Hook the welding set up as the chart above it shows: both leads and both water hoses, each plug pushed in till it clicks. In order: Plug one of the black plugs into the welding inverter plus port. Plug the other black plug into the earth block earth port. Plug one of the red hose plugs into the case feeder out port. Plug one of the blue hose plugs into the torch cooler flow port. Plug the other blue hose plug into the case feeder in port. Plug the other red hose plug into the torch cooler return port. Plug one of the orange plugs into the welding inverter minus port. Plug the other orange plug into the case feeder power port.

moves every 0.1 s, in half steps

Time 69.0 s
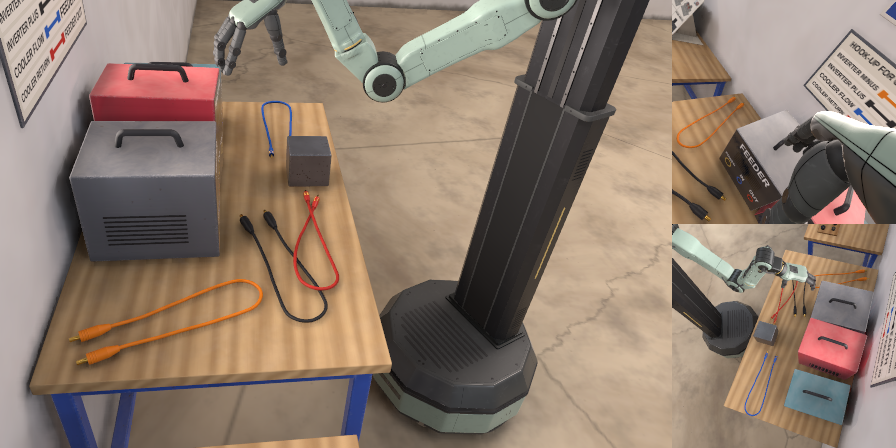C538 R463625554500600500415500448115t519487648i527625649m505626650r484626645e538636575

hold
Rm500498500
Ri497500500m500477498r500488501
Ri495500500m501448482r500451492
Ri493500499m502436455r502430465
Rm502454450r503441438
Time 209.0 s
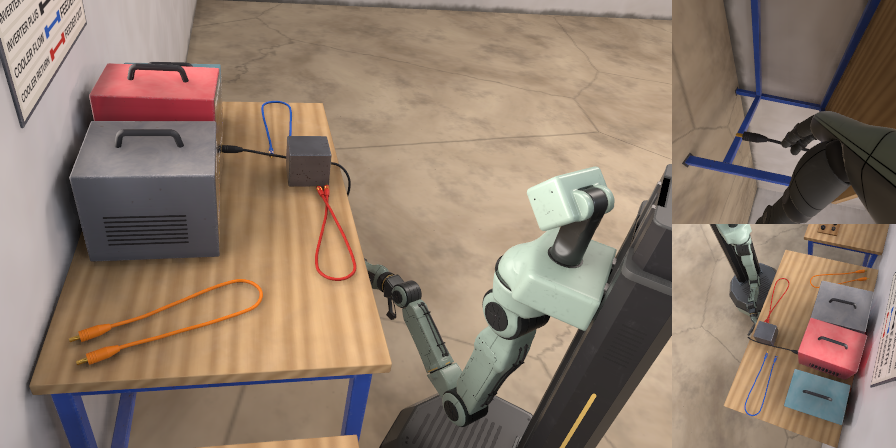C538 R544813597499541591401484506101t520496650i531617650m508616650r487549579e614823476

R483506496514478488500t500502499i500497500m500498500r500500501
R485506497515478487500r500500501
R486506496516478488500t500503501i500498500m500496500r500500499
R486508496514480488500t500510502i500494501m500493500r500500496
R486506496511482491500t499500500i500501500m499500500r500500499
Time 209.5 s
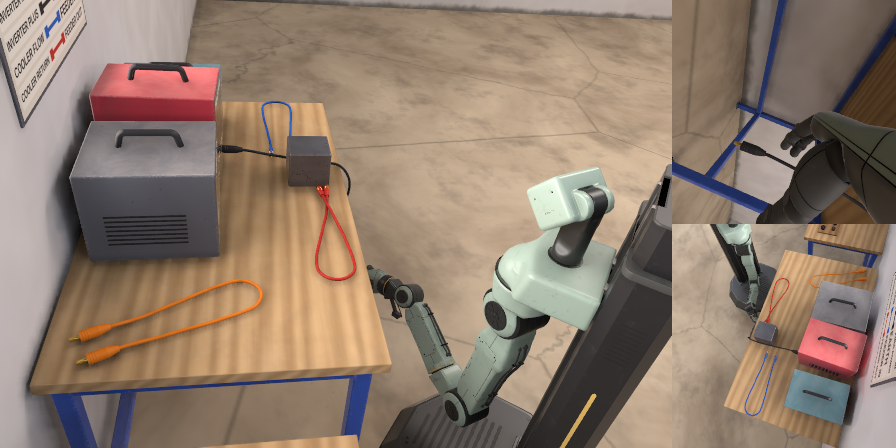C538 R539814596486530594401496487094t520499650i531613650m508612650r487549579e614823476

R490502498509486492500t500504500i500499500m500499500
R494502500506490495500t500494498i500502499m500503500r500500502
R497502500503494497500t500497499i500502499m500501500
Rt500497499i500501500
Rm500501500
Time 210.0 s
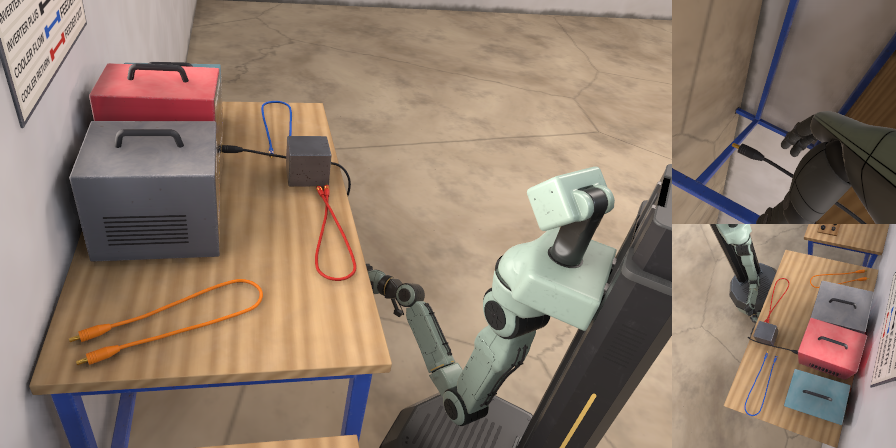C538 R538815596479526594402501478097t519498649i531615650m508613650r487549579e614823476

Ri500499500
hold
hold
hold
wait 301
R486510499t500503500i500499500m500499500
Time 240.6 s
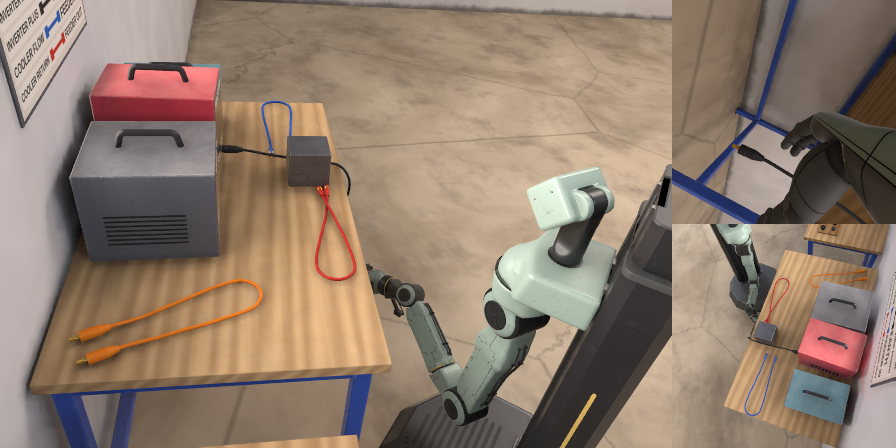C538 R538815596479526594402501478096t519498648i531614650m508614650r487549579e614823476

R472524498t500508501i500496501m500497500r500500499
R461536497503502500500t500503500i500497500r500500501
R455544499504502502500t500504500i500496500m500495500
R453544506504500502500t500503500i500497500m500495500r500500501
R456542514t500504500i500496500m500495500
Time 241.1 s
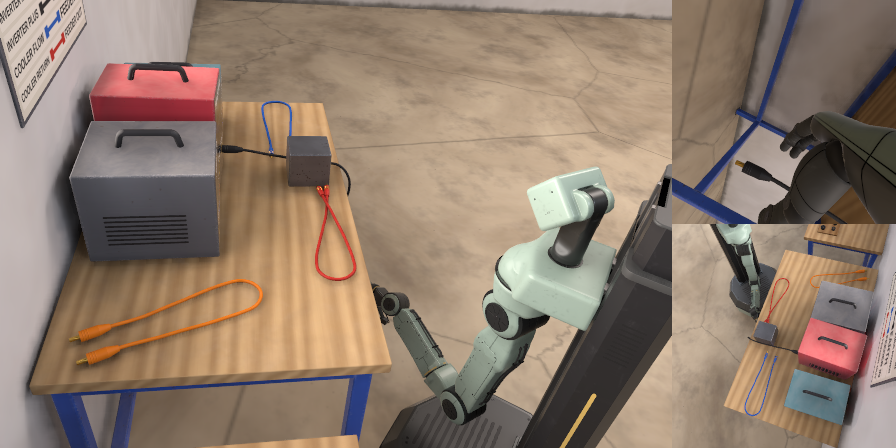C538 R527824596480523595402500480085t519505649i531609650m508608650r487549580e612822478

R463536521503498500500t500504500i500496500m500495500
R468528527504500502500t500504500i500495500m500495500
R473522533t500504500i500496500m500495500
R480516538t500505500i500495500m500495500
R487510543i500496500m500495500
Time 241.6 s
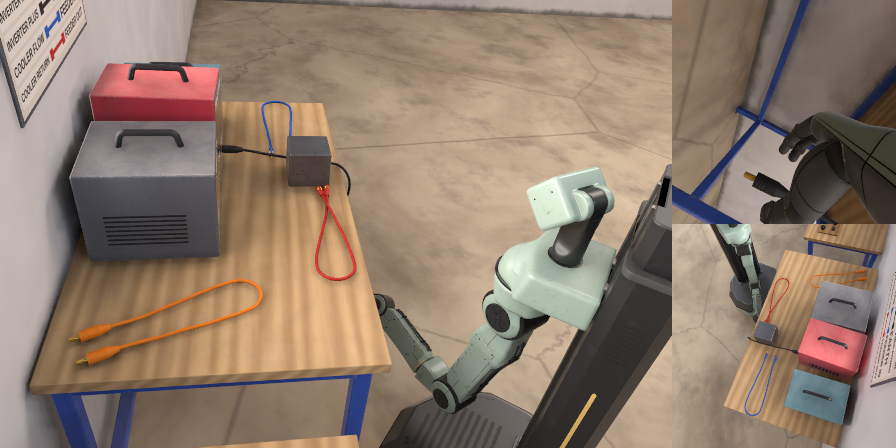C538 R519832604480521596402500480073t519510649i531603650m508601650r487549580e606821486

R491508545t500504500i500496500m500495500
R494506539t500504500i500495500m500495500
R499502530t500504500m500496500
R500500516t500504500i500495500
Rt500500499i500499500
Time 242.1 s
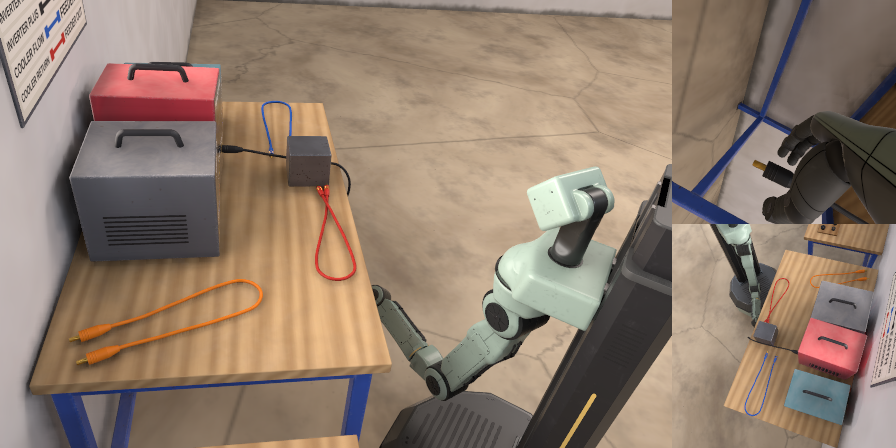C538 R517833614480521596402500479059t519517649i530595650m508594650r487549580e603819493

Rt500506499i500497499m500496499r500500498
Rt500501500i500499500m500499500r500500499
Rt500504500i500498500m500498500
Rt500500501r500500501
Rt500504500i500496500m500496500
Rt500507499m500497499
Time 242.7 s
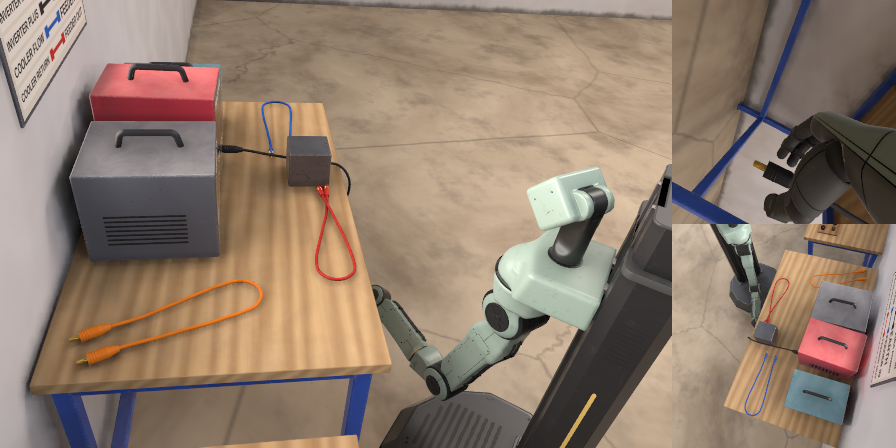C538 R517833614480521596402500479052t520520649i530592650m508591650r487549580e603819493

Rt501523495i499489498m500489497r500500497
Rt500501500i500498500m500499500r500499500
Rt500504500i500496500m500497500r500500499
Rt501512498i500492499m500493499r500501498
R500498500t500498501i501499500m500499501r500500501
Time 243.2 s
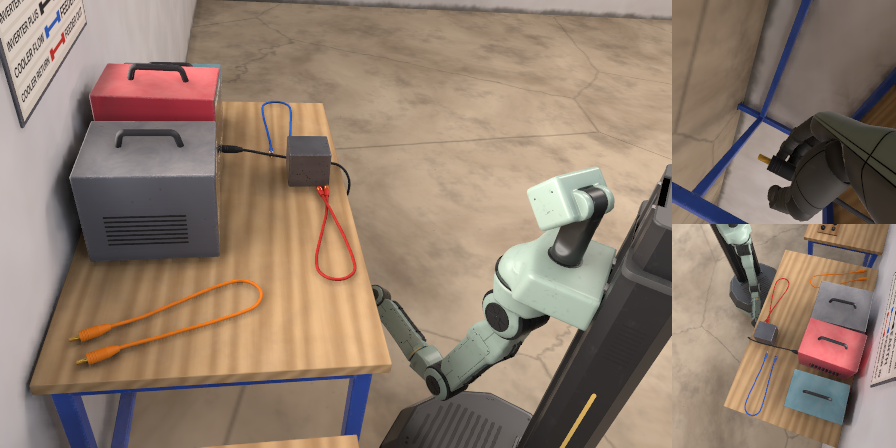C538 R517833614480521596402500479029t520535647i530583649m508583648r487549578e603819493

Rt500496501i500501500r500500502
Rt500507498i500495499m500496499r500499500
Rt502520495i499488498m500489497r500500496
Rt499496502i500502501m500500501r500500501
Rt499489503i500505501m500502502
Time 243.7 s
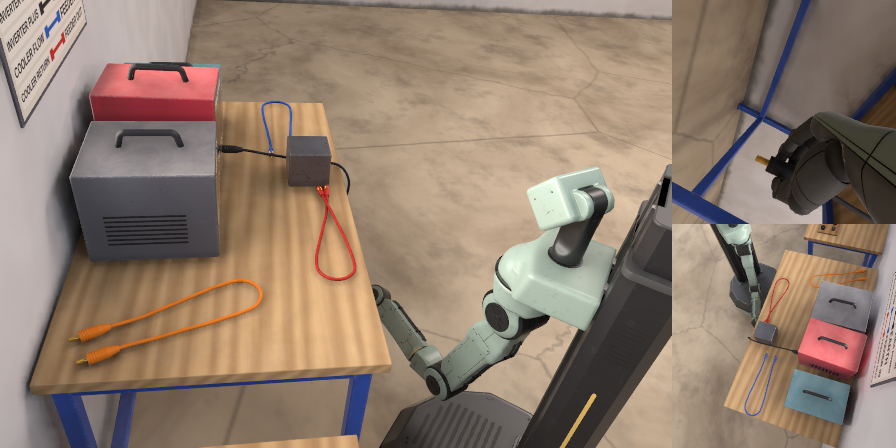C538 R517833614480521596402500479016t520542646i530578649m508576648r487548577e603819493

Rt500504499i500497499m500498499r500500501
Rt503527491i499486496m500487495r500500497
Rt500498501i500501501m500500501r500500501
Rt500502500i500500501m500499500r500500501
Rt502517494i499492498m499492497r500501499
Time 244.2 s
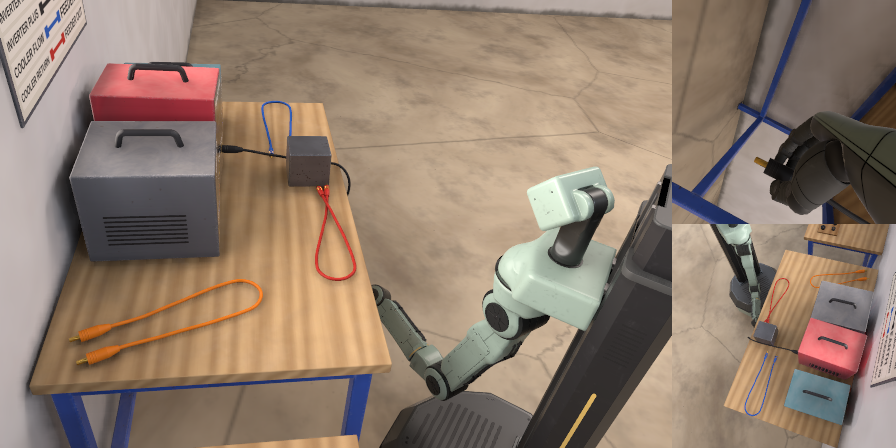C538 R517833614480521596402500479020t520538648i530579650m508577649r487548579e603819493

Rt504534485i498484494m499485493r500500496
Rt504533485i498483494m499484493
Rt504532486i498482494m499483493r500500497
Rr500500497
Rr500500497
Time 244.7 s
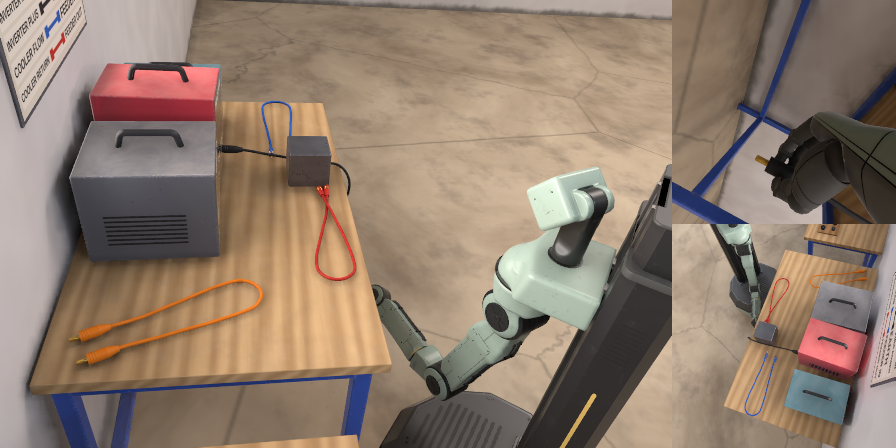C538 R517833614480521596402500479014t520543646i531577649m507575648r487549574e603819493

Rt503526490i498486496m500487495r500501497
Rt502521492i498488496m500490496r500501497
Rr500501497
Rr500501497
R502500499
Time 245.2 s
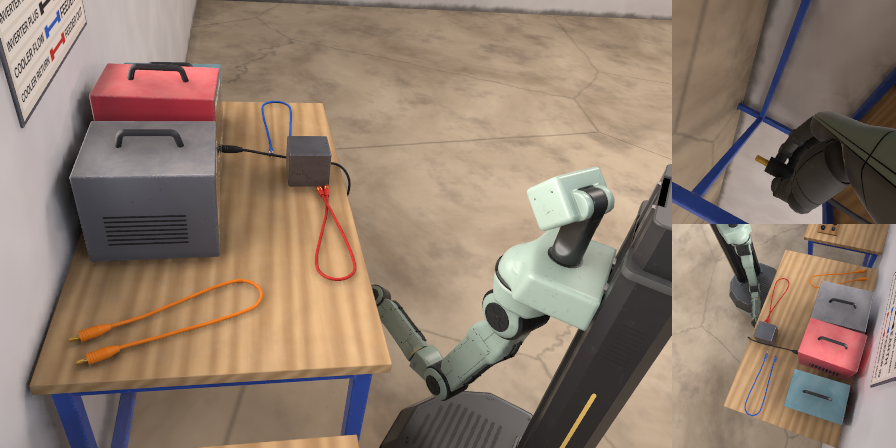C538 R517833614480521596402500479014t520543647i530577649m507575649r487550569e603819493

R509494498497504503500
R517488496491508508500r500502499
R528478492485512510500
R535472491482516513500
R539468490479518515500t502523491i499487496m500488495
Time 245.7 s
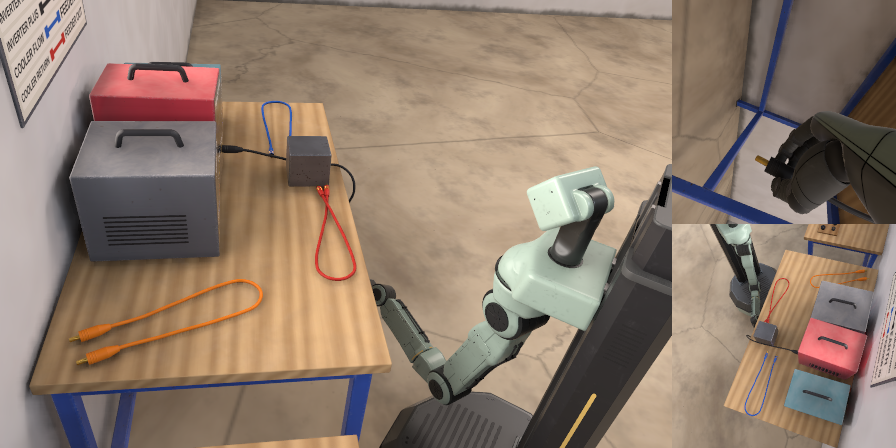C538 R523829612486530594401491489014t520543647i530577649m507575648r487552567e605820490

R542470490479520515500t502526489i498485495m500486494
R540470492479520515500t503528488i498484495
R540472492479520515500t503532486i498482494m499484493
R539470493479520515500
R537470494479520515500t503533486i498481494m499482493
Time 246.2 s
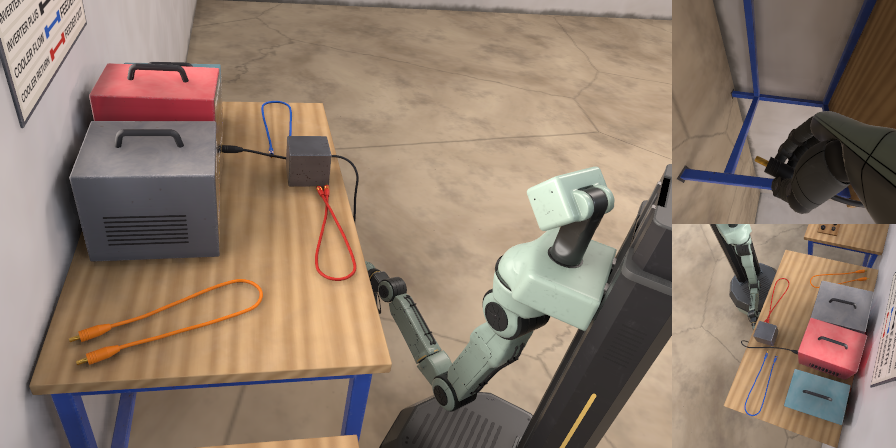C538 R534823609497546589403477508014t520543647i531577649m508575648r487552567e608821486

R539470493481518514500m499482492
R539470490481518514500
R540470492479520515500
R539470493478520514500
R539470493478518514500
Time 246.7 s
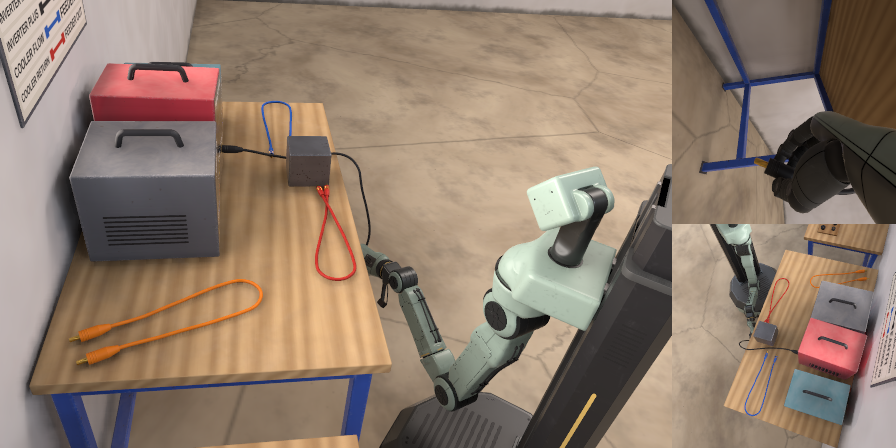C538 R546814606504565576412467533013t518543647i531576649m507575649r487552567e608821487

R539470493481518514500t506533485
R536472493482518513500
R532474494484516512500
R526480496487512509500
R517488498490508506500
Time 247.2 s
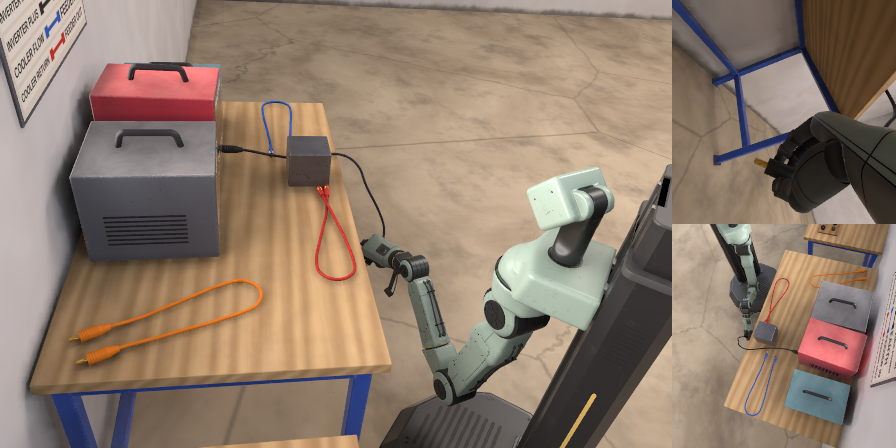C538 R556808604505577563422464551013t519543647i532576649m507575649r487552567e608820490

R510492499494506502500
hold
hold
hold
hold
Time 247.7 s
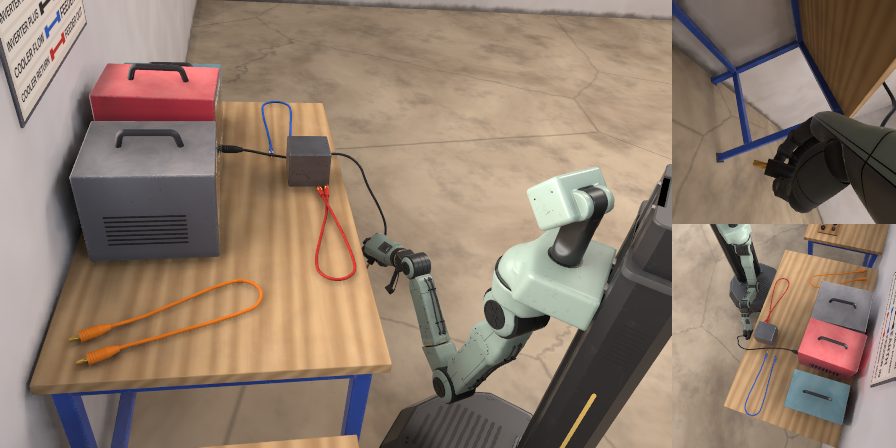C538 R557807604506579561424464554012t518544647i532576649m507574649r487552567e608820491

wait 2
R500496500
R500490500e500492500
R500484500e500484500
R500478500t507532486i496481493e500476500
R500472500e500470500
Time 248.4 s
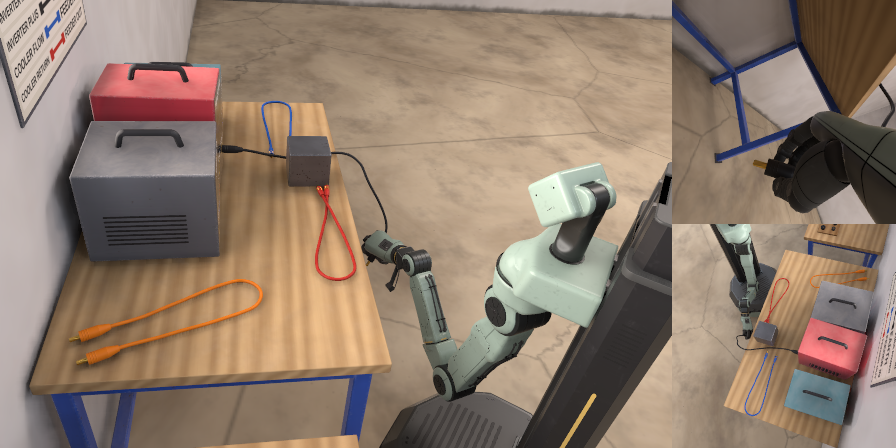C538 R557803604506579561424464554012t518544647i532576649m507574649r487552567e608817491

R500464500e500464500
R500458500e500460500
R500452500e500458503
R500448500e497458505
R500452500e498460504
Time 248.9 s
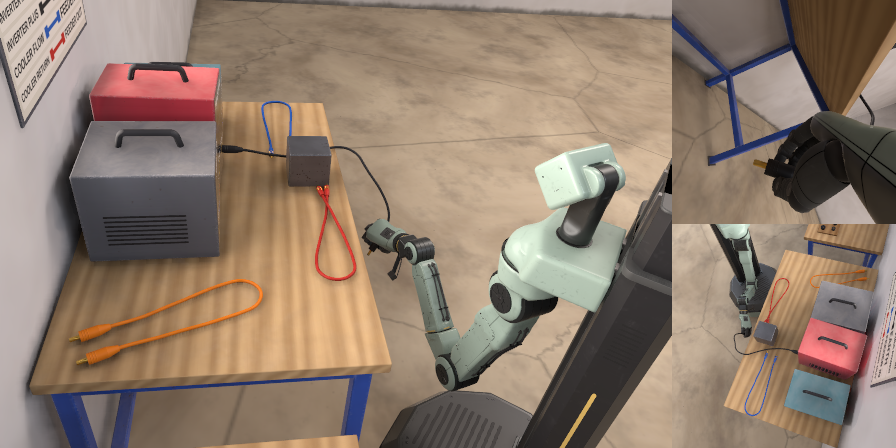C538 R557791604506579561424464554012t519544647i531576649m507574649r487552567e607806492

R500458500e500460500
R500458500e500460500
R502462499t508532486e502460499
R502462499e502462499
R500460500e500462500
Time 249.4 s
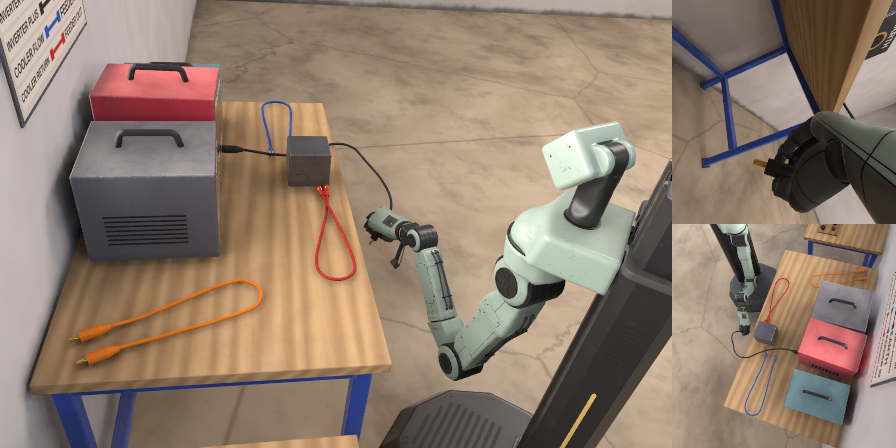C538 R557780604506579561424464554012t519543647i531576649m507574649r487552567e607794492

R500460500e500460500
R500458500e500460500
R500460500e502460499
R500458500e500460500
R500460500e500460500
